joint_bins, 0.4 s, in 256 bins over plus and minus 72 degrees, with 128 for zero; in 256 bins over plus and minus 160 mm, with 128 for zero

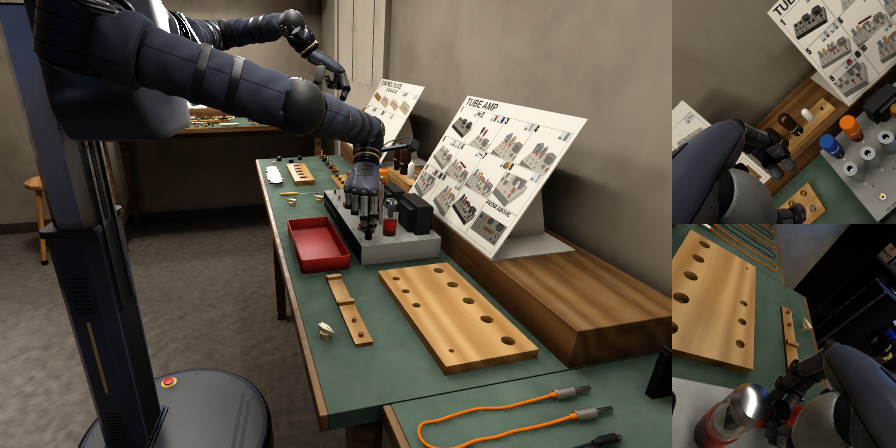R joints 71 -4 -97 55 65 -116 163, 526 -52 90, -2 -10 -99, -21 -97 10, 15, tips 14 31 124, 24 61 125, 6 61 125, -10 40 62, -21 39 56. L joints 118 84 -111 129 69 -68 50, 460 331 316, 0 0 -100, -100 0 0, 31, tips 15 -24 124, 24 -69 125, 6 -70 125, -10 -40 66, -21 -39 59. Torso joints 790. Base. Camera 402 -915 450, 5 92 -38, 100 -6 0

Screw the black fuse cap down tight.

128 127 128 127 128 128 128 72 128 120 129 128 135 129 128 135 129 128 128 128 128 128 128 128 128 128 127 128 128 128 82 128 128 128 128 128 128 128 128 128 128 128 128 128 128 128 128 128 128 128
